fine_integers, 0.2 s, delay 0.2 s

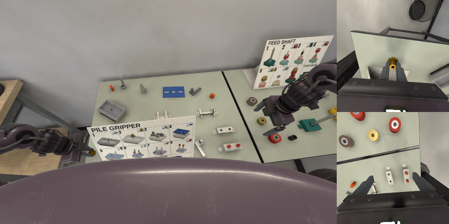R 359 -422 193, 0 1 -100, -100 0 0, 110. L 256 378 77, 3 -21 -98, 99 15 0, 17. Base. Camera 118 -1 722, 48 -1 -88, -1 -100 0
35921,-42184,19339,-22246,22148,87,11000,25550,37769,7661,19434,22550,-2057,1724,0,0,0

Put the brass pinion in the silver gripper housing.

35976,-42128,19327,-22244,22146,95,11000,33742,39064,8182,19125,22817,-2011,0,-1,0,0
